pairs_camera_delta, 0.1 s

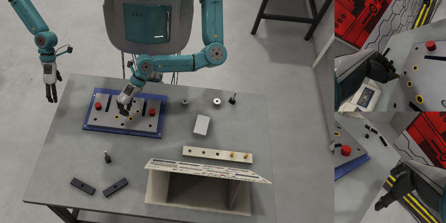R -488 -97 1306, -4 54 84, -3 84 -54, 96, tips 15 -12 123, 21 106 124, 4 106 125. L -171 -7 1246, -4 62 78, 62 -60 51, 2, tips 15 -38 124, 22 -55 125, 4 -56 125. Base. Camera 1180, 4 -54 -84

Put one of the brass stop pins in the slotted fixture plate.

R: position x=+0 y=+0 z=+0 | L: position x=-37 y=-9 z=+13 rotation rx=-0.8 ry=+1.2 rz=+2.1 grip=-2 thumb thumb_x=+0 thumb_y=-9 thumb_z=-3 index index_x=-1 index_y=+4 index_z=-2 middle middle_x=+1 middle_y=+5 middle_z=-2 | base forward=+0 left=+0 turn_left=+0.0
